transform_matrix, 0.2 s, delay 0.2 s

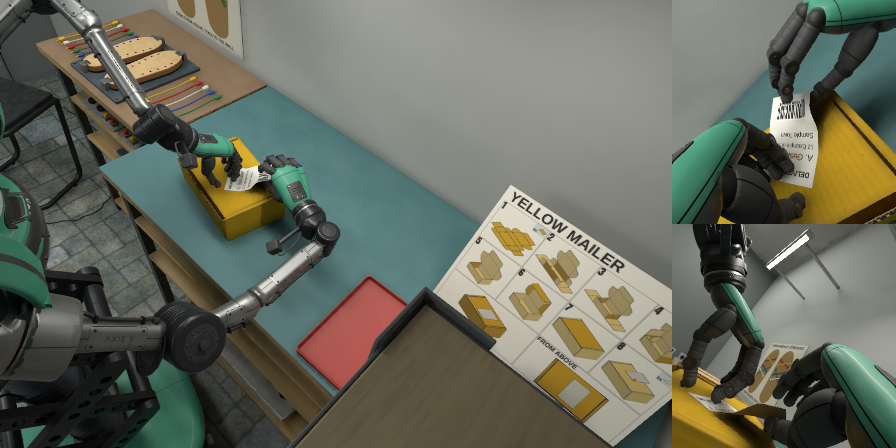R 546 52 120, -4 88 -47, -2 47 88, 18, tips 17 29 125, 21 62 125, 4 62 125, -12 63 122, -28 65 109. L 468 111 93, 6 0 -100, -100 -7 -6, 23, tips 18 -28 124, 21 -66 126, 4 -65 125, -12 -66 121, -28 -68 109. Base. Camera 242 -609 826, 40 50 -76, 84 -53 10
right matrix: -0.999 -0.016 -0.043 0.546 -0.045 0.468 0.883 0.052 0.006 0.884 -0.468 0.120; gripper: 0.018; thumb: 0.017 0.029 0.125; index: 0.021 0.062 0.125; middle: 0.004 0.062 0.125; ring: -0.012 0.063 0.122; little: -0.028 0.065 0.109
left matrix: 0.067 -0.996 0.062 0.468 -0.998 -0.067 -0.003 0.111 0.007 -0.061 -0.998 0.093; gripper: 0.023; thumb: 0.018 -0.028 0.124; index: 0.021 -0.066 0.126; middle: 0.004 -0.065 0.125; ring: -0.012 -0.066 0.121; little: -0.028 -0.068 0.109
base: 0.000 0.000 0.000

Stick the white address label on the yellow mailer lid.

right matrix: -0.999 -0.014 -0.045 0.552 -0.046 0.467 0.883 -0.006 0.009 0.884 -0.467 0.143; gripper: 0.017; thumb: 0.015 0.030 0.124; index: 0.021 0.061 0.125; ring: -0.012 0.062 0.122; little: -0.028 0.064 0.109
left matrix: 0.071 -0.996 0.057 0.466 -0.997 -0.071 0.003 0.110 0.001 -0.057 -0.998 0.081; gripper: 0.028; thumb: 0.024 -0.022 0.126; index: 0.021 -0.065 0.125; middle: 0.004 -0.066 0.125; little: -0.027 -0.068 0.109
